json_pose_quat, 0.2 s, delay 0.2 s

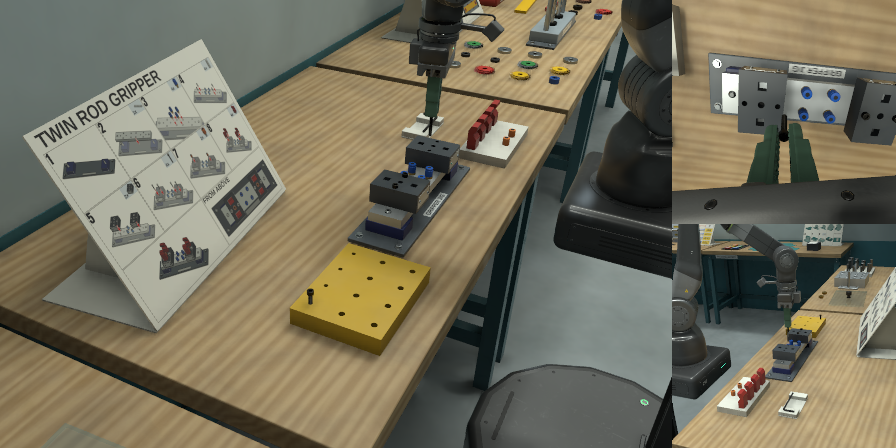R 411 124 164, 0 1 -100, -20 98 1, 8. Base. Camera 53 1173 616, 39 -75 -53, -88 -47 1
{"arm": {"position": [0.411, 0.124, 0.164], "rotation": [0.000, 0.101, -0.995, -0.006], "gripper": 0.008}, "base": [0.000, 0.000, 0.000]}

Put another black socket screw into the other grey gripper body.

{"arm": {"position": [0.412, 0.117, 0.149], "rotation": [0.002, 0.129, -0.992, -0.001], "gripper": 0.000}}
